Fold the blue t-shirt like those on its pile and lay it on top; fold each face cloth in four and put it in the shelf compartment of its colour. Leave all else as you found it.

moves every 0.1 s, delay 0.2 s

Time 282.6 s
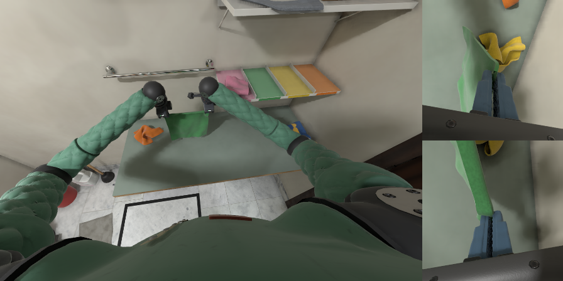C555 R495643402494594534486465593003e605638336 L439643393495594534485466593005e353627292 E491554

hold
hold
hold
hold
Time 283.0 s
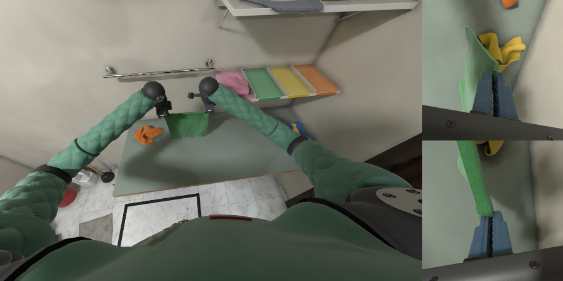C555 R495643402494594534486465593003e605638336 L439643393495594534485466593005e353627292 E491554

hold
hold
hold
hold
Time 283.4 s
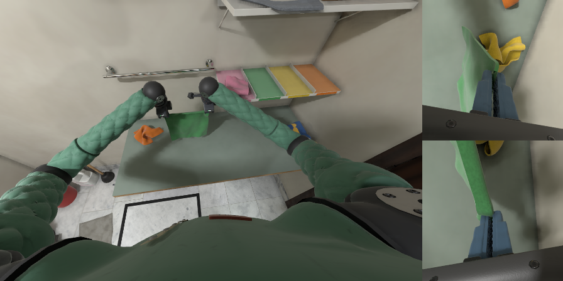C555 R495643402494594534486465593003e605638336 L439643393495594534485466593005e353627292 E491554

hold
hold
hold
hold
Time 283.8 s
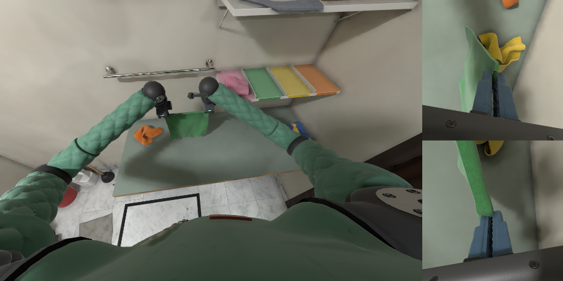C555 R495643402494594534486465593003e605638336 L439643393495594534485466593005e353627292 E491554

hold
hold
hold
hold
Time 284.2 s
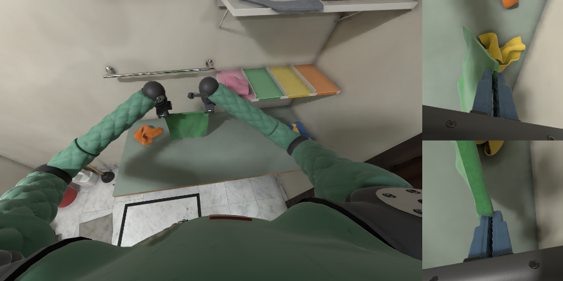C555 R495643402494594534486465593003e605638336 L439643393495594534485466593005e353627292 E491554

R501507496 L499507496
R501515493 L500516493
R501523488 L500523486
R502526484 L501525481
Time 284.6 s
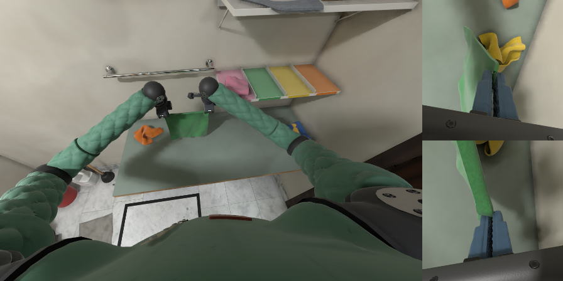C555 R495645401494594534486465593003e605640334 L439645392495594534485466593005e353628290 E491554

R503527480e508510486 L502526478
R505526478 L504526477
R505526476 L503526476
R505526475 L503526476
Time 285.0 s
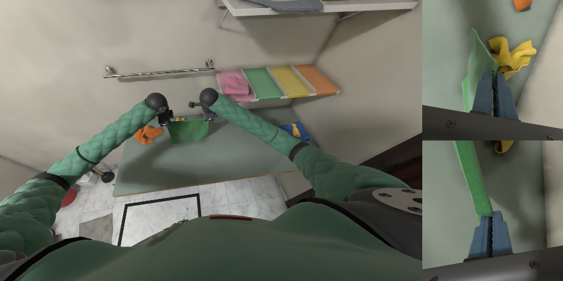C555 R495654396494594534486465593003e608643330 L440654386495594534485466593005e352631285 E491554

R505525475 L502525476
R505525475e509508484 L502525476
R505524475 L501524475
R505525474 L501525473
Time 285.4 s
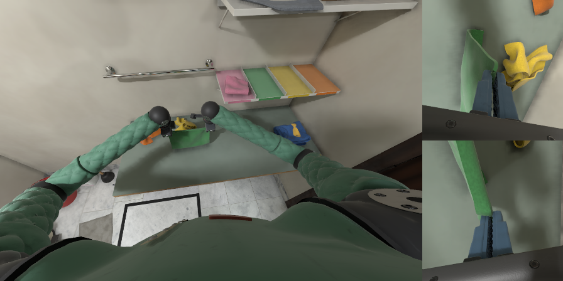C555 R497665387494594534486465593003e612648322 L441665378495594534485466593005e350635278 E491554

R504524475 L502524473
R504524474 L503524473
R505523474e507506484 L502524474
R505523475e508505485 L502525474
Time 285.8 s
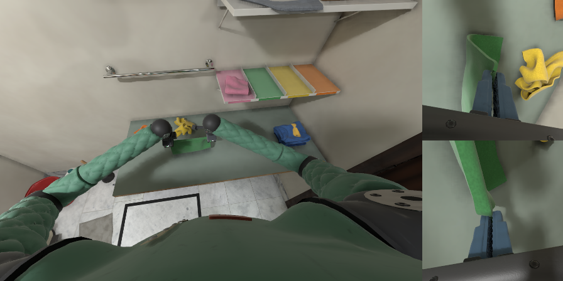C555 R499676376494594534486465593003e617652313 L443676367495594534485466593005e349639268 E491554

R504522475e507506485 L501524473
R503523474e505508484 L501523473
R504523473e505507483 L502522472
R505522473e506506483 L503521472
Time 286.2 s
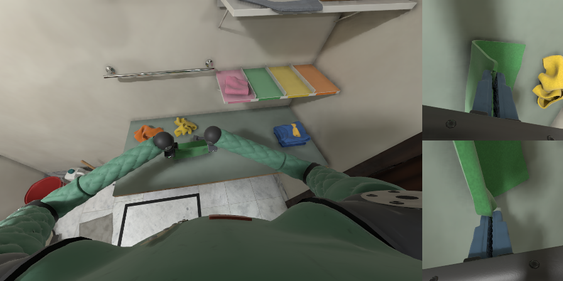C555 R500684368494594534486465593003e620654308 L444685358495594534485466593005e348641262 E491554

R505521473 L503521472
R506520473 L503520472
R506520471 L503520469
R506518471e504509475 L503518468
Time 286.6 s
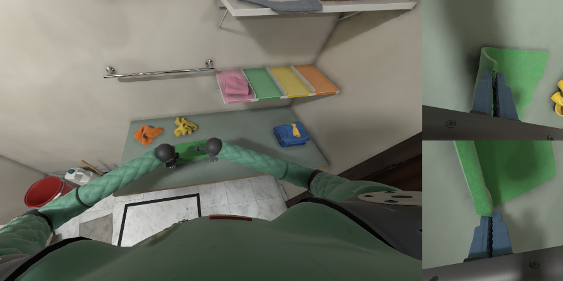C555 R501693358494594534486465593003e623656301 L445694348495594534485466593005e347643255 E491554

R506515473e501513469 L502515471
R505513475e501511472 L502513475
R505511479 L502510479
R504507485 L501507484
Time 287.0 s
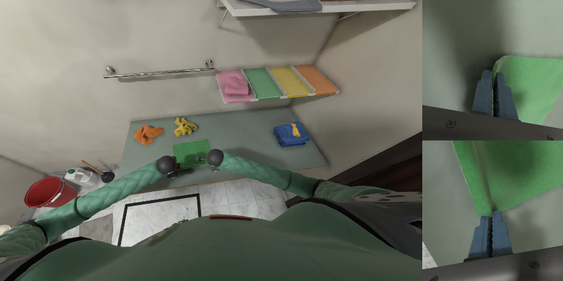C555 R503702345494594534486465593003e626661287 L447702336495594534485466593005e346645246 E491554

R503504491 L500503491
hold
hold
hold
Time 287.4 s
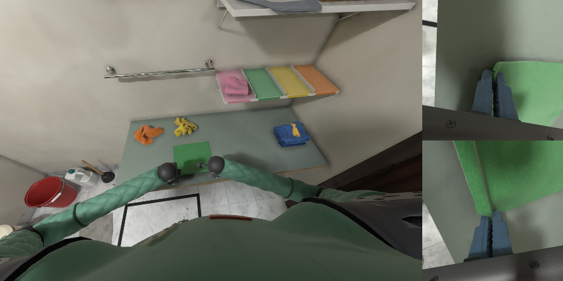C555 R504704341494594534486465593003e627662284 L448705331495594534485466593005e346645244 E491554

hold
R501491502497500499500 L498491500498500501500
R501483506494500499500 L498484504495499500500
R499477511491500498500e490498522 L497478510491499500500e500494524
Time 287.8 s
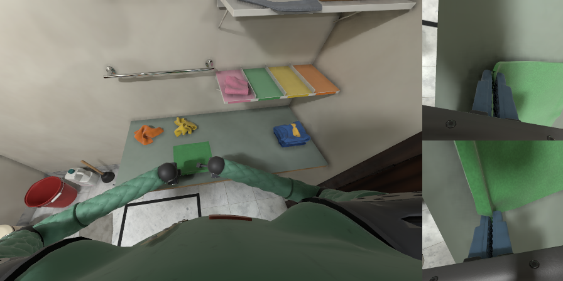C555 R504704341494594533486467593003e627662284 L448704331495594533485467593005e346645244 E491554

R498477515489500498500e486498526 L496477514489500499500
R497477520489500498500e483498528 L495477518488500499500
R497480522489500498500e481498528 L495479521488500499500
R497482525489500497500 L495482523489500499500
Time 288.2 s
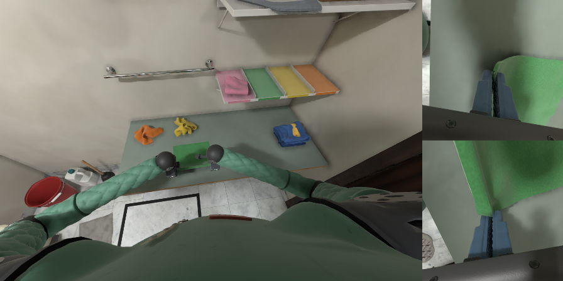C555 R503696346495598521485478596003e623661291 L447696336496598522485478596005e346643251 E491554

R496484527489500497500 L494486525489500499500
R496489528489500498500 L494490526489500499500
R496494529490500498500 L493494528490500498500
R495497530490500498500e477495527 L493497530490499498500
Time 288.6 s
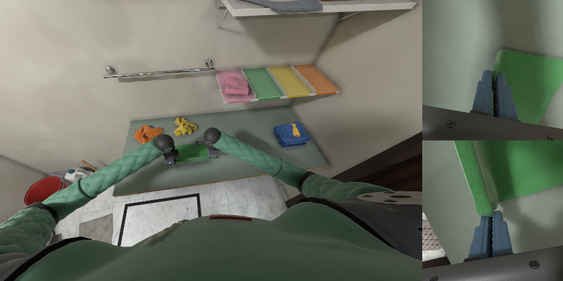C555 R501689358499600504485495599003e613660303 L445690348499600504485495599005e350641265 E491554

R495498531490500498500e476494528 L493499530489500499500
R496502531490500498500e475494526 L494502529489500499500
R496506529490500498500e475493525 L495506527490500499500
R496511527490500498500e482485532 L494510526490500499500
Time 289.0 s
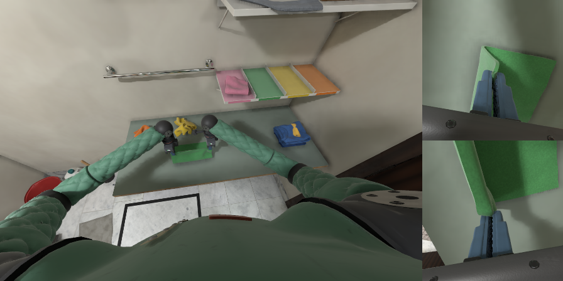C555 R499689370501599490485510598003e604658312 L443690360502599490484511598005e355641275 E491554

R496514525489500498500e488476539 L493514524490500499500
R497517523489500498500e488476537 L494517522490500498500
R498519522489500498500e482483529 L494519520489500498500
R498521517490499498500e480488524 L495520516490500499500
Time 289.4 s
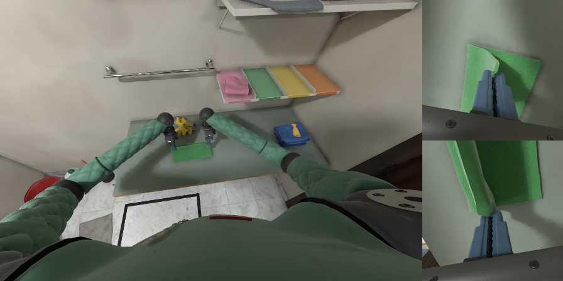C555 R497695381504597475486525596003e599651325 L441696371505597476485525596005e361642284 E491554

R498521512491499498500e482487522 L496520511491500499500
R499517508493500498500e484490517 L497518506492500499500
R501512505495500499500 L497513503494500500500
R501506501 L499507500
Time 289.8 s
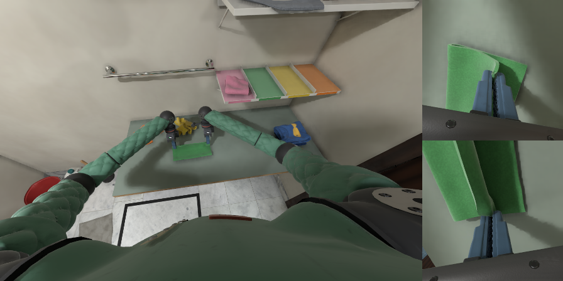C555 R495704387507592463487538592003e594646332 L440704376507592463486538591005e368643290 E491554

hold
hold
R502500499
hold
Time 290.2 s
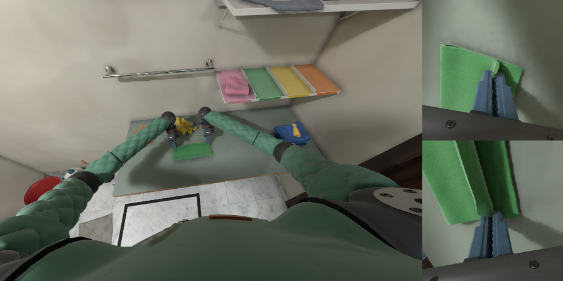C555 R495705387507592461486540591003e592646332 L440706377507592461486540591005e370643291 E491554

R502500496499500500500 L499499496e501497505
R502499494 L499499494500500501500e498494505
R502498494 L498499494e499495505
R501498497500500500500 L498500496
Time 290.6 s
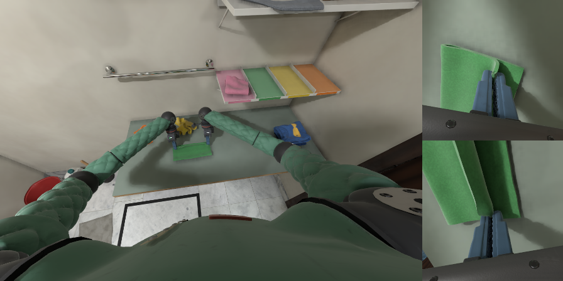C555 R496706386506592460486540591003e593647332 L440706376507592461486540591005e369642291 E491554

hold
hold
R501500498500499500519 L498500498499500501518
hold
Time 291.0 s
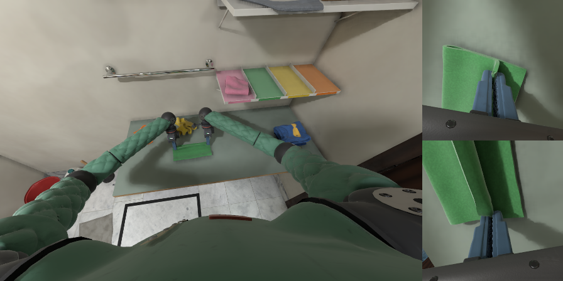C555 R496706386506592461487540591003e593647332 L440706376507592461486540591005e368642291 E491554

hold
hold
hold
hold
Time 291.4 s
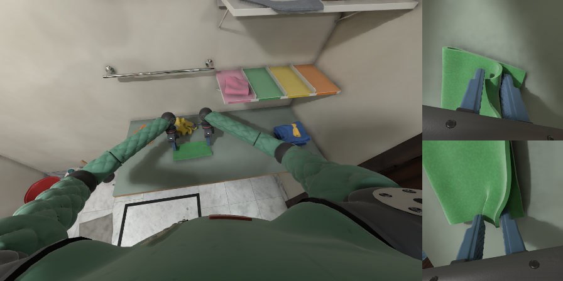C555 R496706386506592461486540591022e594647331 L439706375506592460485540590023e368642291 E491554

hold
L501499499
R500499499
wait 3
R499492506502500501500 L499491506503500500500
R498485512505499501500 L498484512505499501500
R499482512510497502500 L498480512507498502500
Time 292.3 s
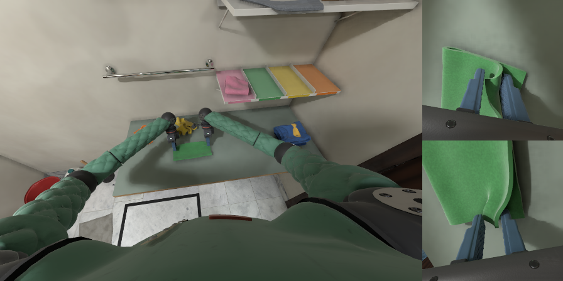C555 R496706386506592461486540591022e593647332 L439706375506591460485540590023e368642291 E491554

R500485507513495503500 L499482507508497502500
R500488503515494504500 L498484505508496502500
R500491502514493504500 L496486504508495503500
R500494501511491504500 L494487503507492503500
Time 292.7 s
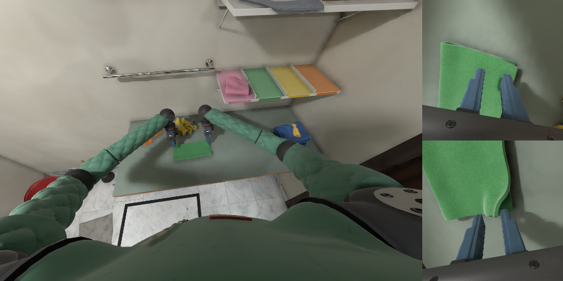C555 R495700390505596472481528594022e596645333 L439700379505595469482532593023e366640291 E491554

R500496501507488504500 L492488502505488503500
R500497499504486503500 L487488501503485503500
R500497498503485503500e504493506 L482487500503484503500
R501496497503485503500 L478487499503484503500
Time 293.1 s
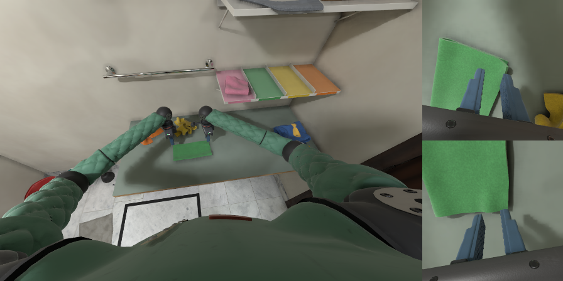C555 R494698391501599489465511593022e602643332 L435694382504598479467521592023e361638288 E491554

R501496495503485503500 L475486498503484503500
R501497494503485503500 L472488498503485503500
R501497494503485503500 L470489498503484504500
R501498494503485502500 L469490498503484504500
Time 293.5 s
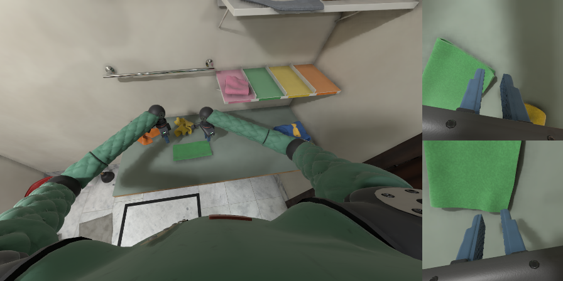C555 R494697390500600493445505584022e606640333 L425689381504599484446516583023e355637282 E491554

R501499495503485502500 L470490498503485503500
R501499495503485503500 L470492499503485503500
R501498495503485503500e506493504 L474494499503484503500
R501499494502484502500 L475495500502484503500
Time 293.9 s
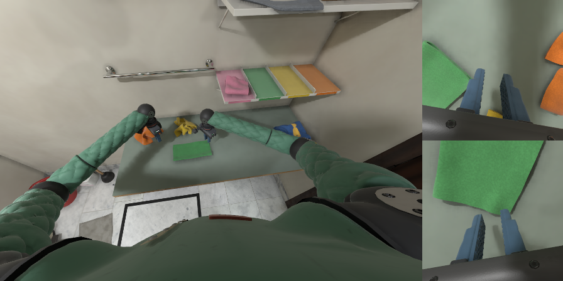C555 R495697388497600498428500570022e610639333 L413686381502599489429509569023e349634276 E491554

R502499495502484502500 L477495500502484502500
R502500495501484502500 L478496501502485502500
R502500496501484501500 L478497501502485501500
R501501496501484501500 L478497501502485501500
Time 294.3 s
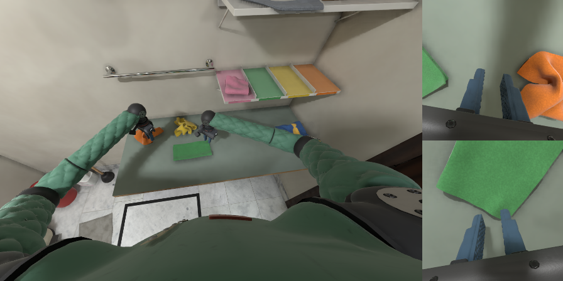C555 R495697386495600500416496554022e613636334 L403684381501600492416505553023e346634272 E491554

R501501495501484501500 L478497501502484501500
R501501495501484501500 L478496501502484501500
R501501496501484501500 L479496501501485501500
R501503495501484501500 L478497502501485501500
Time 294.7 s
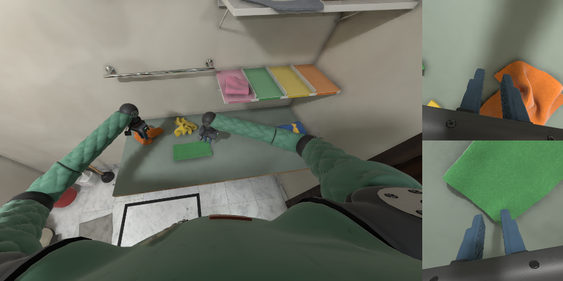C555 R495698385493600500406494533022e615634335 L394684382501600495406503533023e344633268 E491554

R501504495501484501500e499494506 L478498502502484501500
R501503495501484500500 L478498502502484502500
R501502496501484500500 L478498502502485502500
R500503496501485501500 L480498502501486501500
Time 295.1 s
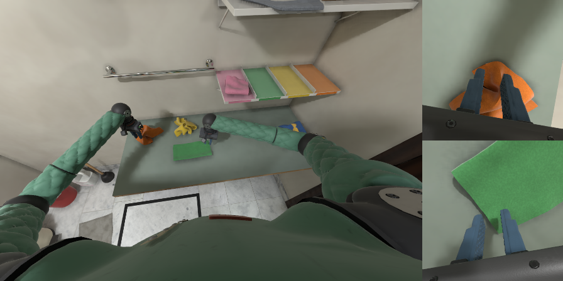C555 R495699383492600499401492507022e616631336 L383683383501600498400501508023e342633264 E491554

R500503496501487501500 L482498502501487501500
R501503496501490501500 L487498502501490501500
R501502498500492501500 L491498501501493501500
L496498500
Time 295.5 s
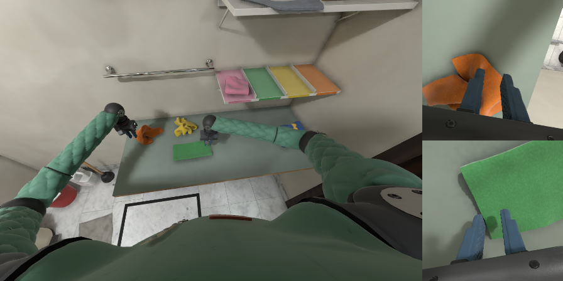C555 R495701382492600499401492488022e617630337 L375683384500600499400500491023e342633262 E491554

L499498500501499500500
hold
hold
R503504498500500500516
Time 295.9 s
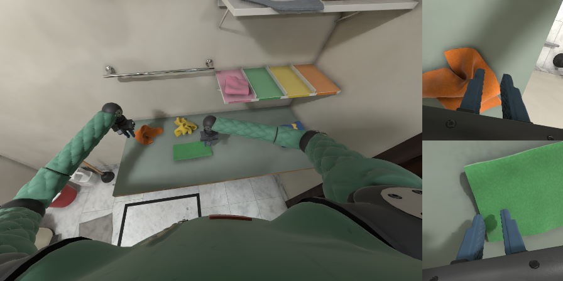C555 R495702382491600499402491481022e617630337 L373683385499600500401499484023e341633262 E491554

R506509498500499501500
R506513499
R504513500 L501498499
R502513499
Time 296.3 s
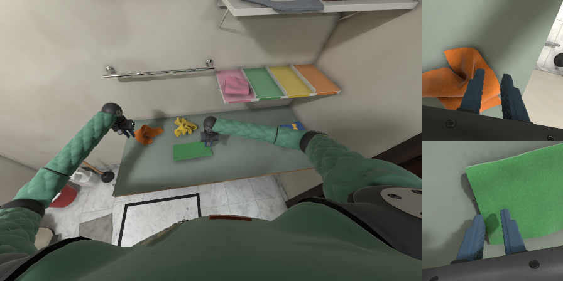C555 R496704381491600498402490480036e618631336 L373683385499600500401499484023e341633262 E491554

R501512499
R500508500
hold
hold
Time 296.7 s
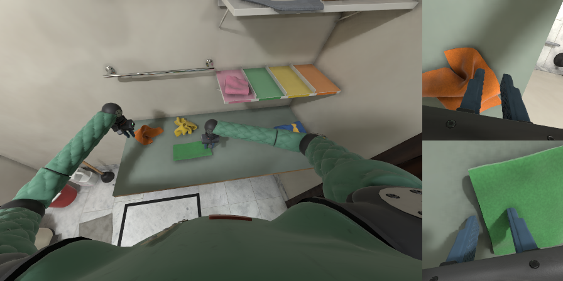C555 R496709381490600498402490481038e617633335 L373683385499600500401499485023e341633262 E491554

R501501499500500500500
R500501499500500500462
R497501499
R494500498
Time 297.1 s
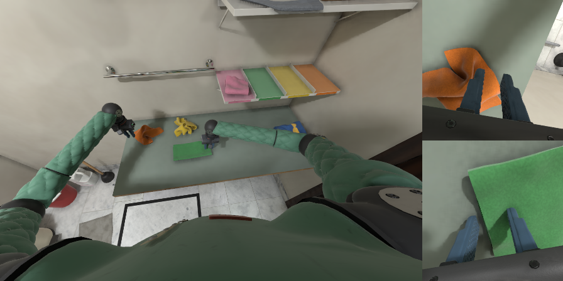C555 R496710382490599498402490480038e617633335 L373683385499600500401499485023e341633262 E491554

R495501498
R495503496
hold
hold
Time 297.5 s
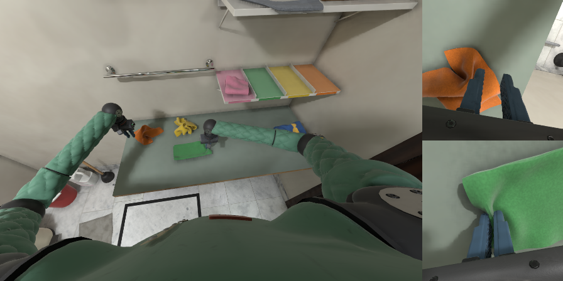C555 R494709382490600498402490481005e615633336 L373683385499600500401499485023e341633262 E491554

hold
R498497497499500502500e498499502
R498490497499500503500e500497503
R498485498500500504500e502496502
R498481499500500504500
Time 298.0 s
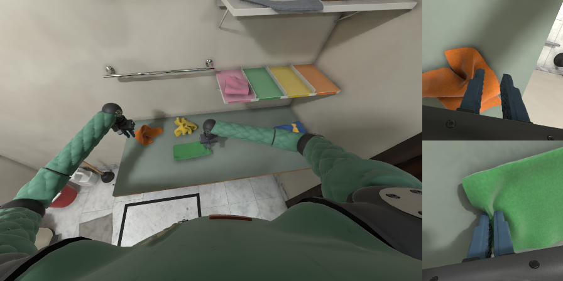C555 R494708382489599498403489481005e616632336 L372683385499600500401499485023e341633262 E491554

R497479499500500504500
R496482498500500503500
R497488498
hold
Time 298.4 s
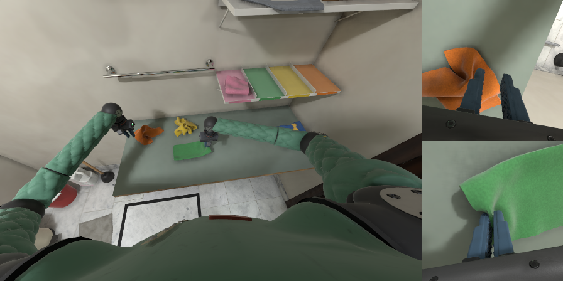C555 R492701381484599498403484481005e618631336 L373683385499600500401499484023e341633261 E491554

hold
hold
hold
hold
hold
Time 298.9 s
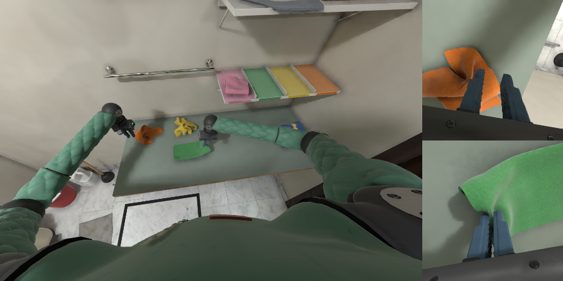C555 R492699381483599498403483481005e618630336 L373683385499600500401499485023e341633262 E491554

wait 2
R495490498500500499500
R487482496500500496500
R478477495501500493500
R472477494501501492500
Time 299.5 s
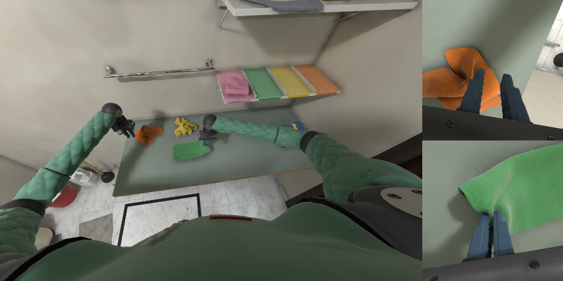C555 R489696380486599498403485481005e615630338 L372683385499600500401499485023e341633262 E491554

R468479494501501491500
R466483493501500491500e452496522
R466489493502500491500e452497520
R470495493502500492500
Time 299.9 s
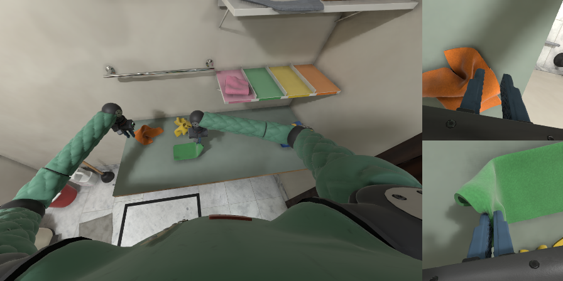C555 R478689378496600499402496482005e604630344 L373683385499600500401499484023e341633262 E491554

R476498494501500494500
R483499496501500496500
R492499498
hold
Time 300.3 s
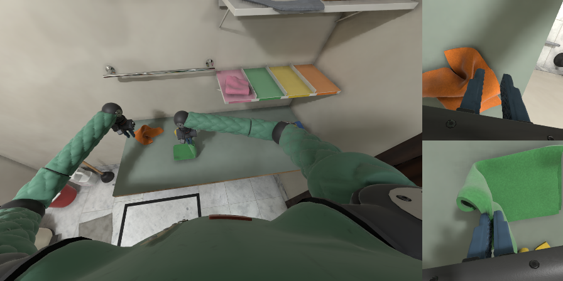C555 R466687376507600501402507482005e586629350 L373683385499600500401499484023e342633261 E491554

hold
hold
hold
hold
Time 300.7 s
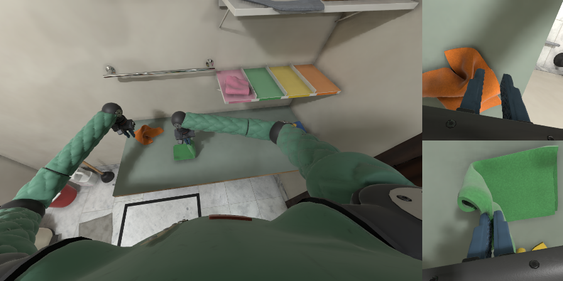C555 R465687375507600501402507482005e585629350 L373683385499600500401499485023e342633262 E491554

hold
R499499499500500499500
R493501498501500497500
R486504497501500495500
R479509496501500492500
R475513496502500490500
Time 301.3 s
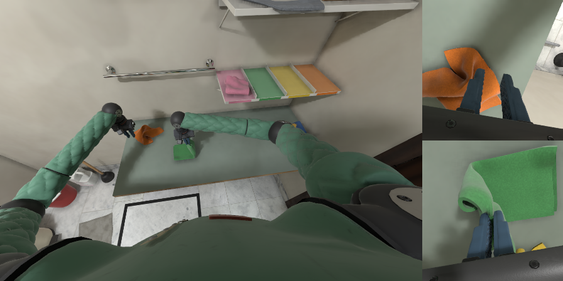C555 R462688375510599502402510482005e580629351 L373683385499600500401499485023e342633262 E491554

R474515495502500490500
R476517494502500491500e455500501
R480520495502500492500
R486521497502500493500
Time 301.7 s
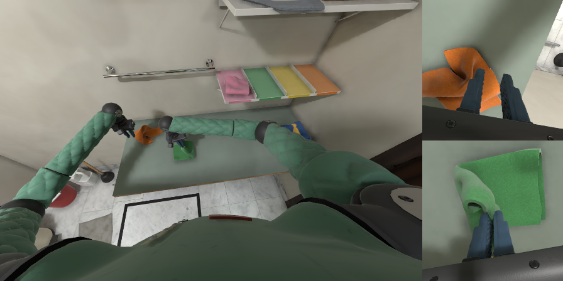C555 R452694374523597503404524482005e562630352 L373683385499600500401499484023e342633261 E491554

R492518498501500494500
R494513498501500496500
R497506499501500498500
hold
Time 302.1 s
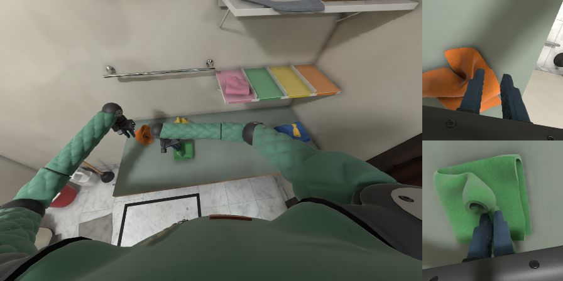C555 R447703373533594505407534483004e552632351 L374683385499600500401499484023e342633262 E491554

hold
hold
R498500498
R494501498499500500500
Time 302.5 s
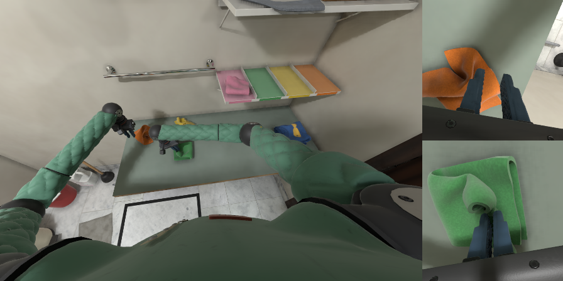C555 R446704373534594506408534483004e551632350 L374683385499600500401499485023e342633262 E491554

R495500498
hold
hold
hold
